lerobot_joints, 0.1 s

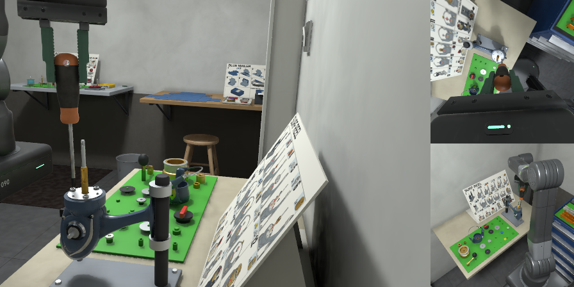R joints 26 25 80 -2 74 35, 459 -276 331, 1 -3 -100, -87 -49 1, 31. Torso joints 471. Base. Camera 747 -768 373, -13 96 -25, 99 15 5
{"j1.pos": 26.3, "j2.pos": 25.3, "j3.pos": 79.8, "j4.pos": -1.5, "j5.pos": 73.6, "j6.pos": 34.8, "grip.pos": 28, "t1.pos": 471.0, "forward.pos": 0.0, "left.pos": 0.0, "turn_left.pos": 0.0}

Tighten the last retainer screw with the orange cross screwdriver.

{"j1.pos": 26.5, "j2.pos": 25.1, "j3.pos": 79.7, "j4.pos": -0.7, "j5.pos": 73.4, "j6.pos": 4.9, "grip.pos": 1, "t1.pos": 471.1, "forward.pos": -0.1, "left.pos": 0.0, "turn_left.pos": 0.0}
